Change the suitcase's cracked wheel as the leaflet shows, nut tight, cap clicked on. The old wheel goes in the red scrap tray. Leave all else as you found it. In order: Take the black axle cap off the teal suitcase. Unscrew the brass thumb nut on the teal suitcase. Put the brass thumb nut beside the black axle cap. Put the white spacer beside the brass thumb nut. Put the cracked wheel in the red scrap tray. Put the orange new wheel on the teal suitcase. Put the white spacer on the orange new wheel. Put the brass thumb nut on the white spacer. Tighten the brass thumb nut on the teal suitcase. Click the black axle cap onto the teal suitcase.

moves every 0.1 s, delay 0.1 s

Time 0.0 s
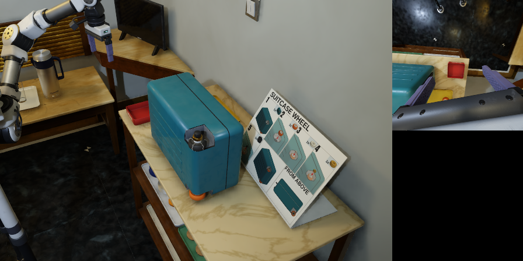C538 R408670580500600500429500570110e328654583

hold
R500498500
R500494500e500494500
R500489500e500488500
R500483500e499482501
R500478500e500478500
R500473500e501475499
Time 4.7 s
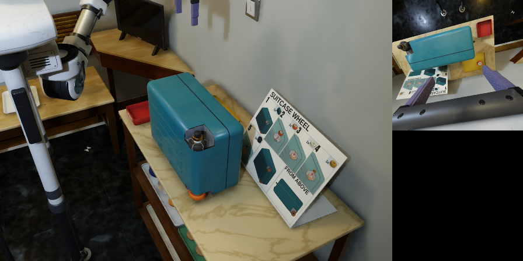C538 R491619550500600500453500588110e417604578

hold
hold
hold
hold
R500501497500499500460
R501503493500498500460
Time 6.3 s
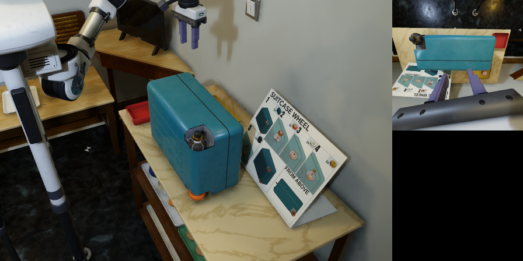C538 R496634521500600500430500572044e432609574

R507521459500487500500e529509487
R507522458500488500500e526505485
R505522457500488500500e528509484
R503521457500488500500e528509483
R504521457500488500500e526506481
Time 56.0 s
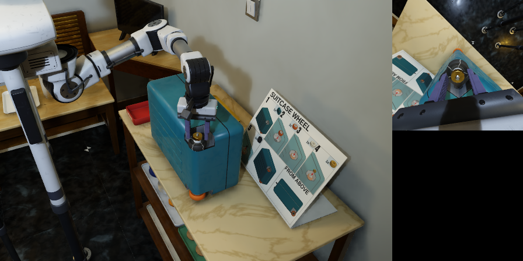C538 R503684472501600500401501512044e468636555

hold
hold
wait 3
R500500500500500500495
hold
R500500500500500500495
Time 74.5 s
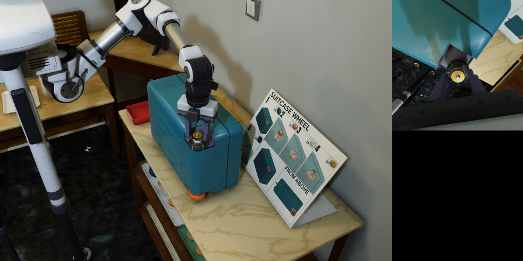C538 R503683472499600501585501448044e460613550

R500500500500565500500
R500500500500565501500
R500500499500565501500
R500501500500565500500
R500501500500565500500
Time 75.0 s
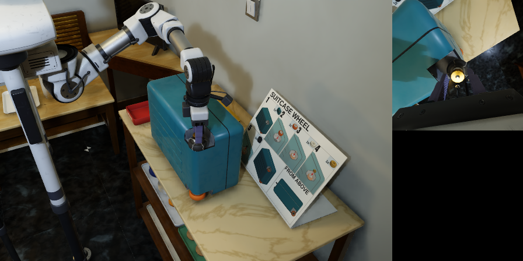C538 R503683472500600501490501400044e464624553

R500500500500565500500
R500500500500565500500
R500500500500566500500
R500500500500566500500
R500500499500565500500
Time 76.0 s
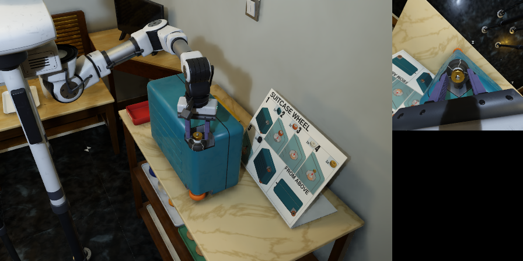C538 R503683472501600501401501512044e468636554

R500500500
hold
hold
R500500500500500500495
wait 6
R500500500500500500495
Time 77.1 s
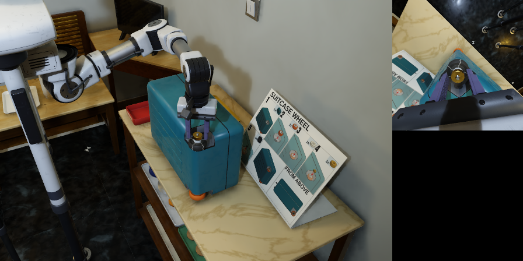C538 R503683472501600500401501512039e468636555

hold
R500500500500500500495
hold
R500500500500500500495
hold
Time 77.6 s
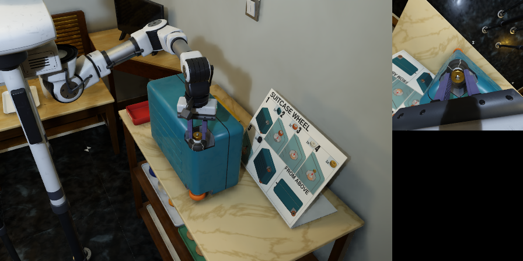C538 R503683472501600500401501512029e468636555

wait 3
R500500500500500500505
hold
hold
R500500500500487500500
R500500500500465500500
R500500500500447500500
R500500500500440500500
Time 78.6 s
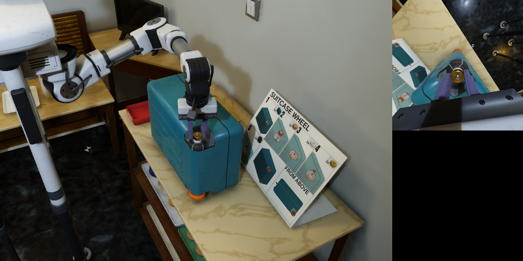C538 R503683472501600501404501473028e467633554

R500500500500439499500
R500500500500439499500
R500500500500439500500
R500500500500439500500
R500500500500440500500
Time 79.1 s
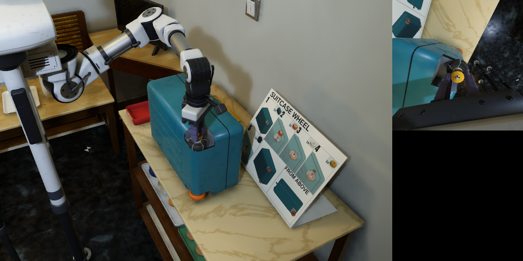C538 R503683472500600501476501403028e464624553

R500500500501440500500
R500500500501439500500
R500500500501439499500
R500500500501439499500
R500500500500439500500
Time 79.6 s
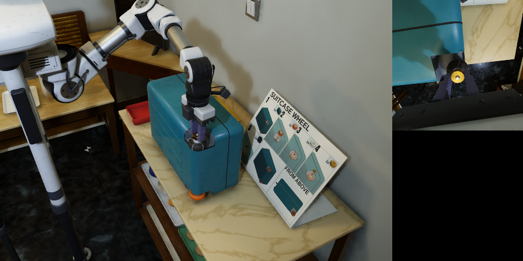C538 R503683472499600501572501430028e460613550

R500500500500439500500
R500500500500452500500
R500500500500474500500
R500500500500492500500
hold
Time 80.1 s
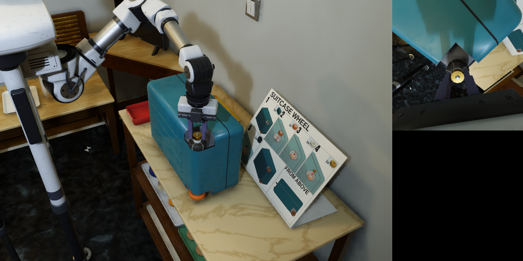C538 R503683472499600500599501488028e457607548

hold
R500499500500500500500
R500498501e502505503
Re502505504
hold
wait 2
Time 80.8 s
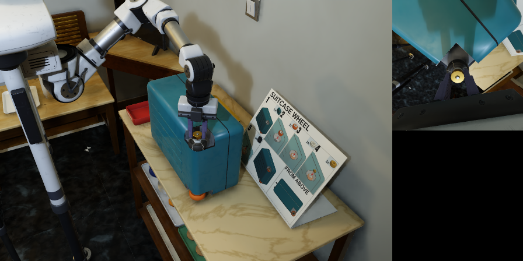C538 R503682472499600500599501488028e458608549

R500500500
R500499500e502504501
Re503506502
R500499500
R500499499e503506502
Re503507503
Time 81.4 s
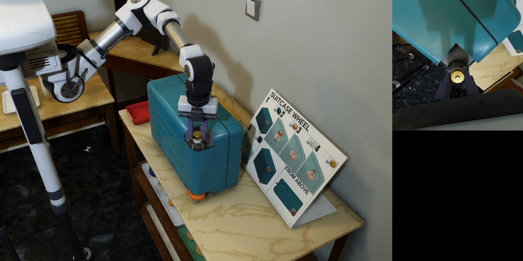C538 R503682472499600500599501488028e459610549

R500499500
Re503506503
R500498500
Re503507503
hold
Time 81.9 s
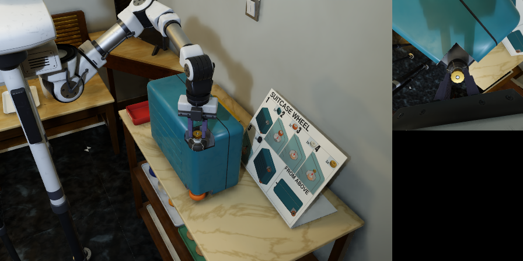C538 R503682472499600500599501488028e460613551

hold
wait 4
R500498500500500500490e501504501
R500496500e503507502
R500492500e503508503
R500488501e503507503
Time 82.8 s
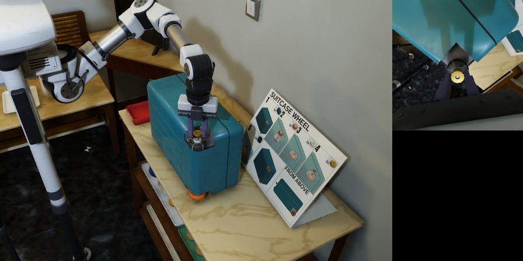C538 R503680472499600500599501488028e461616552

R499486503e502509505
R498485505e502512508
R498490512500501500500e501518513
R498495520500503500500e499522519
R497500527500504500500e493517523
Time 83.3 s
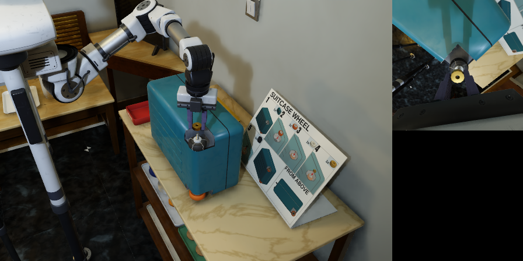C538 R502675475499600500599501488028e461623557

R496501530500505500500e487510524
R496501532500505500500
R497501532500505500500
R498501532500505500500
R498501532500505500500
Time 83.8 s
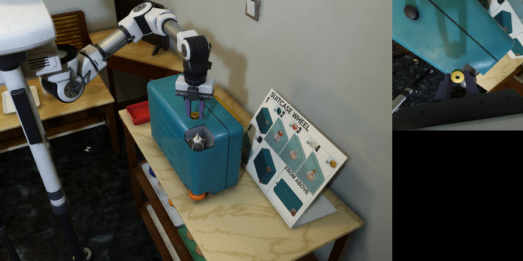C538 R500675491499600500598501479028e453627569

R497500531500505500500
R497499530501505500500
R497500529501504500500
R498501527500503500500e481500515
R498503523
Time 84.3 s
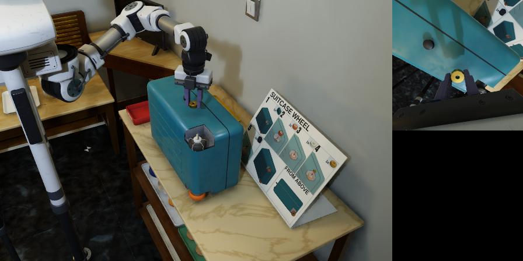C538 R499675506500600500596500472028e444629578

R499505518
R499509511
R500512507
R500511503
R501509501
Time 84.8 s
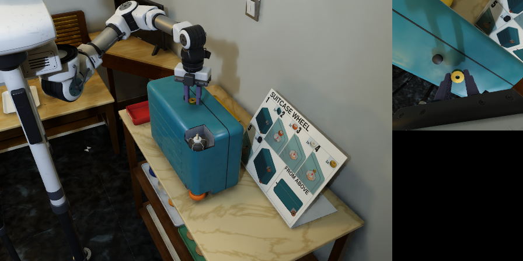C538 R498679513500600500596500471028e440631581

R501506500
R501505500
hold
hold
hold
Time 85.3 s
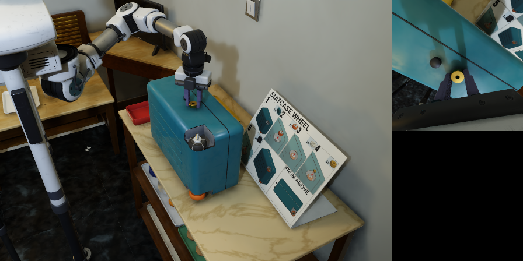C538 R499682513500600500596500471028e440632581

hold
hold
R500501500
hold
R499502500
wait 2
R500501500
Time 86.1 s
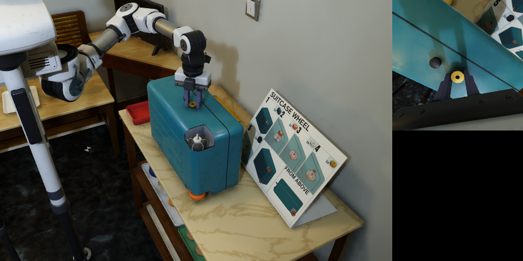C538 R498682513500600500596500471028e440632581

hold
R500502500
R500502500
hold
R500500500
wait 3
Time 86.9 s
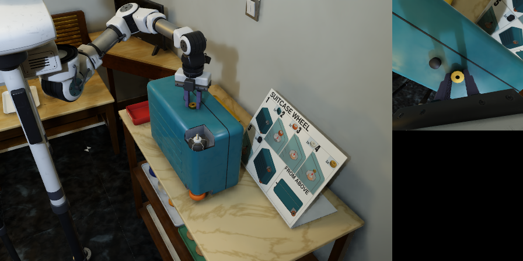C538 R498683513500600500596500471028e440632581

hold
hold
R500500499500500500515
R500500499500500500511
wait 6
R500497501
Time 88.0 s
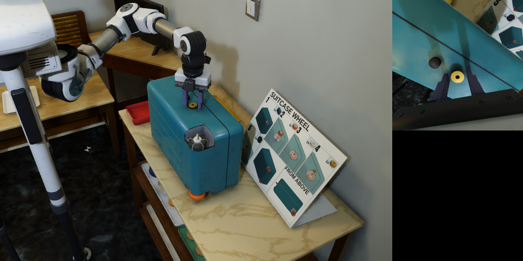C538 R498683512500600500596500471039e440632581

R500494501
R500489500
R500486498
R501483492
R501483485
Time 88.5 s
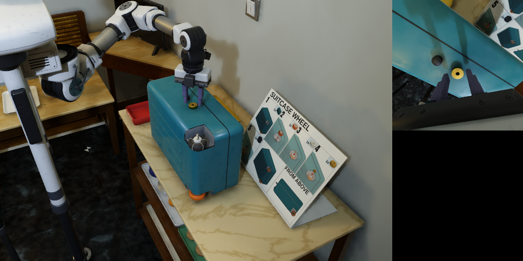C538 R498677512500600500596500471039e441629580

R502489475
R502496469
R503501466
R504502466
R505502466
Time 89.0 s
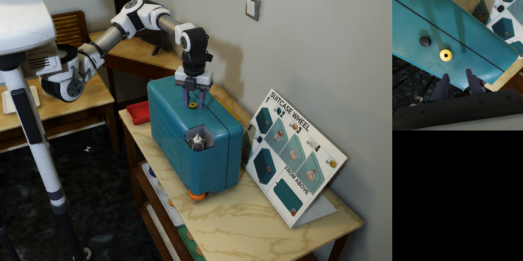C538 R500675497499600500596501471039e450625571

R505501466e522500478
R505500466
R504499465
R503499465
R503501467
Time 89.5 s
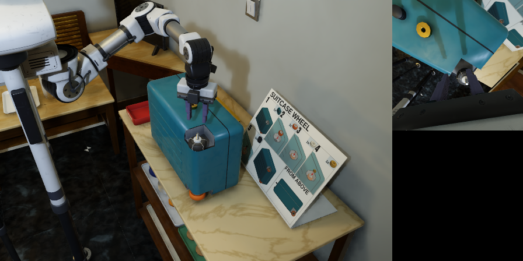C538 R502675480499600500596501471039e460624559

R502509475
R501517483
R499521491
R499519496
R500516499
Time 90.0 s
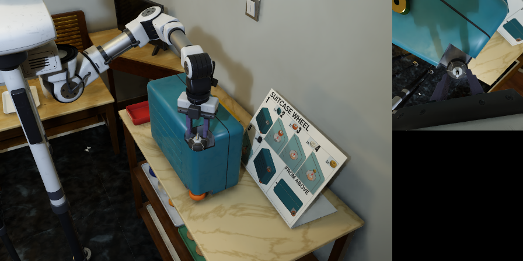C538 R503683472500600500596500471039e465626554

R500513500
R499508500
R499504500
hold
R500501500
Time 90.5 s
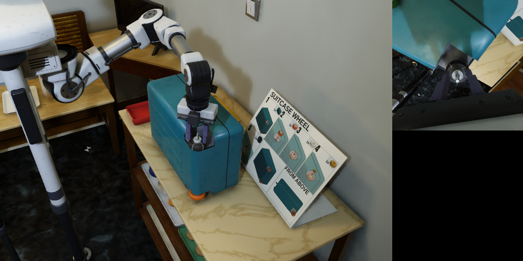C538 R503686472500600500596500471039e465627554

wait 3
R501500502500500500461
hold
R501501502
hold
hold
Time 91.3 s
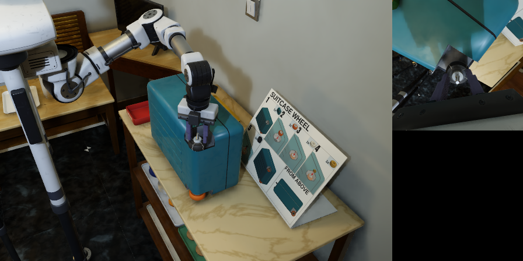C538 R503686472500600500596500471039e465628554

hold
hold
hold
hold
hold
R500497500
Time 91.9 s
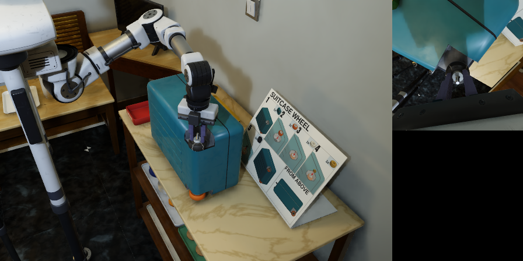C538 R503686472500600500596500471024e465628554

R500494500
R500490500
R500488500
R500485499
R501482500
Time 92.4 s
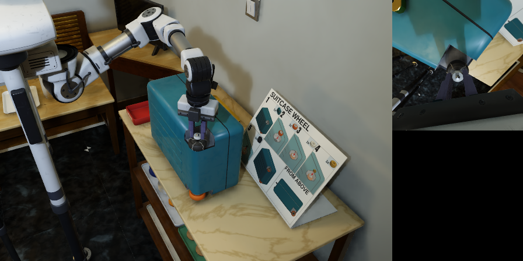C538 R503681472500600500596500471024e465625554

R501481505e496495502
R500483511e494497507
R500491518
R502498523
R503501526
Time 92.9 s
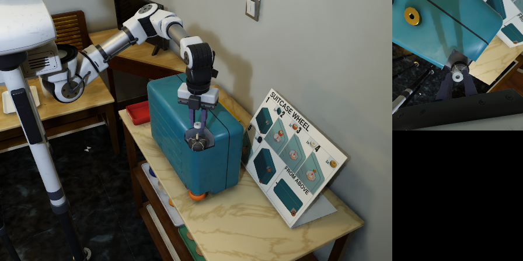C538 R503675478500600500596500471024e461624558

R503500526
R503499526
R503499526
R503500527
R502501528
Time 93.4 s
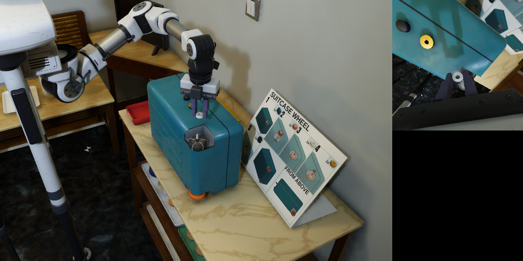C538 R505675493500600500596500471024e455625566

R502502526
R501504521
R502509514
R502513507
R501513503
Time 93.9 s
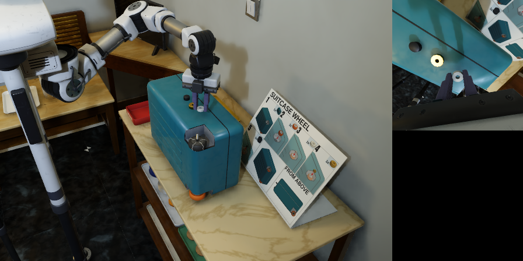C538 R505678501500600500596500471024e450628572

R500510500
R499507500
R499505499
hold
hold
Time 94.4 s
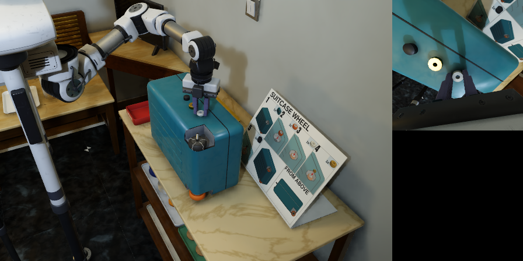C538 R505682501500600500596500471024e450629572

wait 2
R500501500
hold
R500502500
hold
R499501500
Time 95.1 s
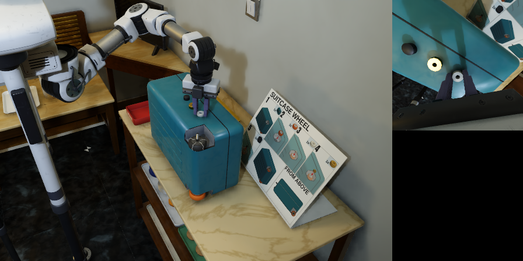C538 R505682501500600500596500471024e451629573

R499501500
hold
R500502500
Re501504501
R500502500
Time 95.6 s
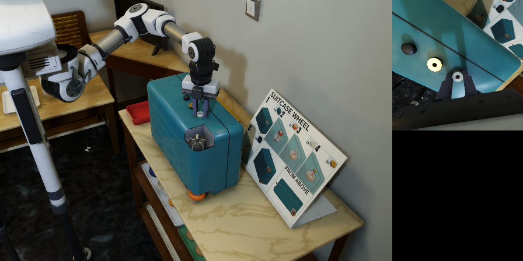C538 R505683501500600500596500471024e451630573

hold
R500500500
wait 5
R500500500500500500514
R500500500500500500511
hold
hold
hold
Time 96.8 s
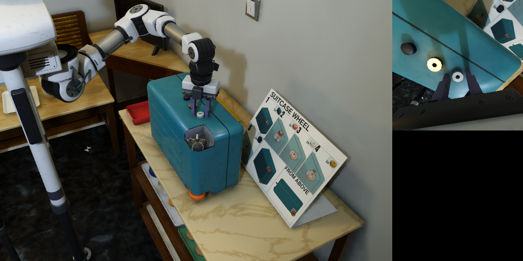C538 R505683501500600500596500471035e451630573

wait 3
R500498500
R500495500
R500490500
R499487499500500499533
R500484496
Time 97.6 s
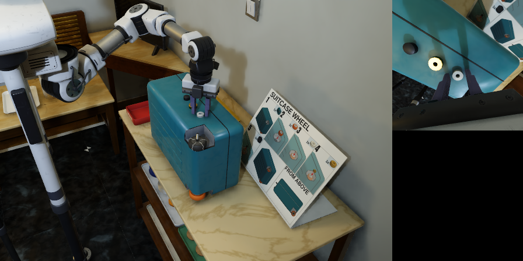C538 R505680501500600500596500471035e450628572

R500484492500500500500
R500489484
R499496478
R498500474
R497500474
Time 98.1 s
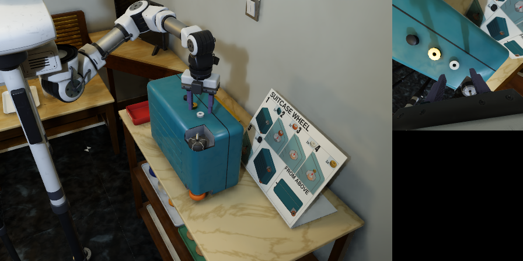C538 R505675492500600500596500471068e454625567

R497499474
R497500474
R497500474
R497501474
R498501474
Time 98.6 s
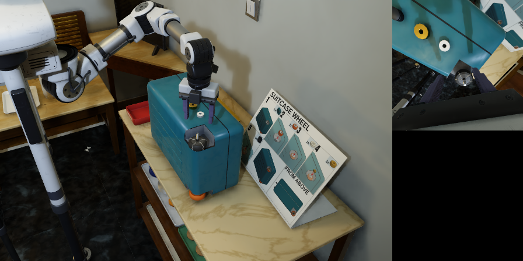C538 R503675481500600500596500471068e460623559

R499504476
R500511483e510506489
R500519491e508511496
R500524497
R499524499
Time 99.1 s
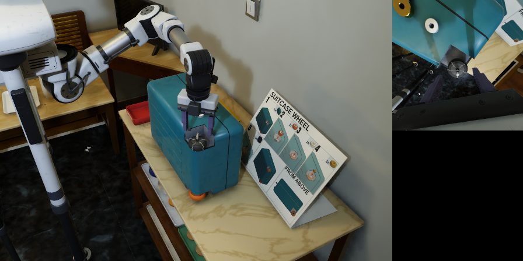C538 R503680472500600500596500471068e465626554

R499522499
R499518499
R500514499
R500510500
R500507500
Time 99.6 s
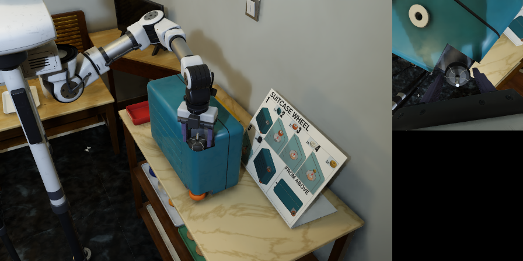C538 R503690472500600500596500471068e466629554

R500505501
hold
hold
hold
R500500501500500500460
R501500502500500500460
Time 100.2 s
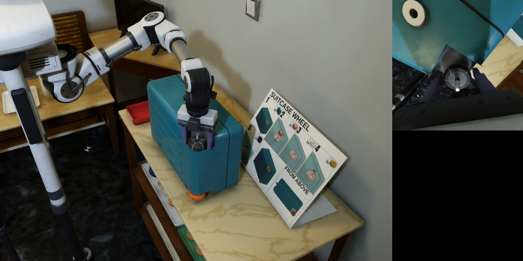C538 R503691472500600500596500471068e466630555

R501500502500500500460
hold
R500500500500500500460
R500500500500500500490
R500500500500500500490
R500500500500500500490
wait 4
R500497500
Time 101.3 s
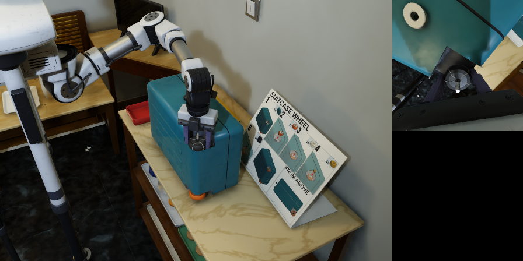C538 R503691472500600500596500471057e466630555

R500494501
R500490501
R500487501
R500482501
R500478500
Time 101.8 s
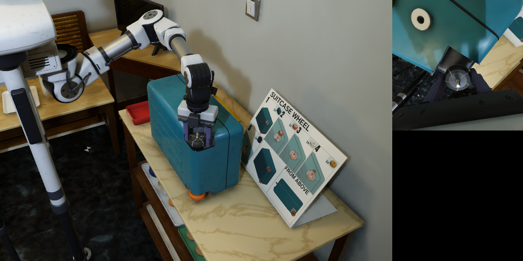C538 R503686473500600500596500471057e465628555

R500473500
R498470502
R493473510
R488479520e485494517
R483488532e479500528
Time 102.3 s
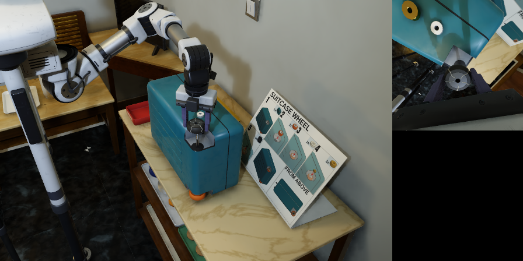C538 R501674476500600500596499471057e461622557

R481495541
R479499546
R477501547
R476501547
R476501547e460510535
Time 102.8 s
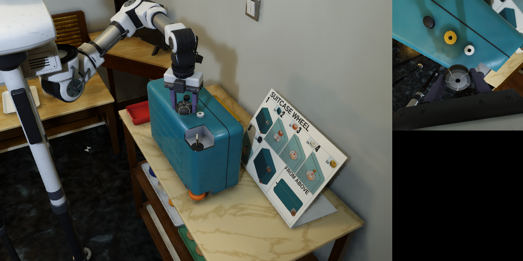C538 R490673498501600499596499471057e444624576

R475500547e458513533
R475500547e456514530
R476500548e454514527
R477501548e453515524
R477501547e451513520
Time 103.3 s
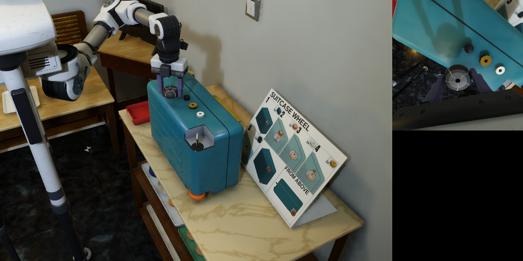C538 R476673524500600499596499471057e421631591

R476500546e444500514
R476500545e443499510
R476500546e444504508
R477501545e446500502
R478500546e447499499
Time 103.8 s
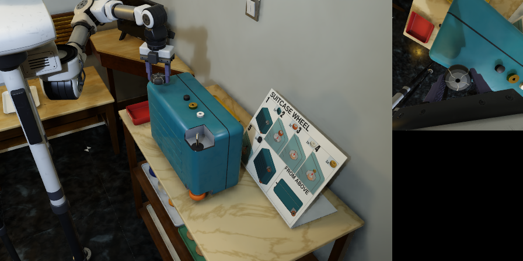C538 R464673547500600499596500471057e392633595

R477501545e447496495
R476502546e448499493
R475501546e451499490
R474500545e453495486
R474500545e458498486
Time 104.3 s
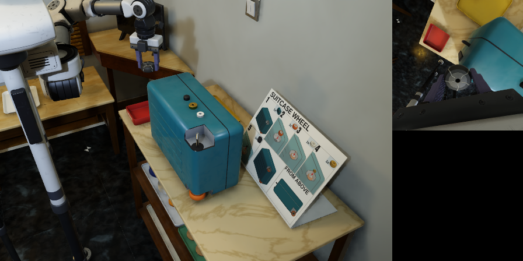C538 R451673569500600499596500471057e367632591

R475502545
R477508544e469505489
R479514542e472499487
R481524535
R485534528
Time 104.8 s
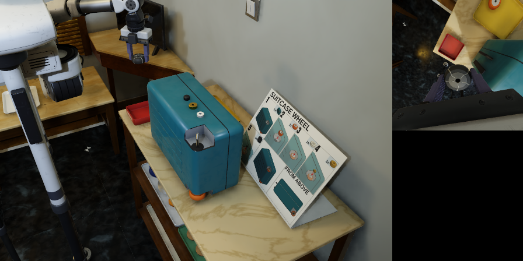C538 R440681589500600499596500471057e352634585

R490543519
R495548512
R497550505
R499550501
R500547500
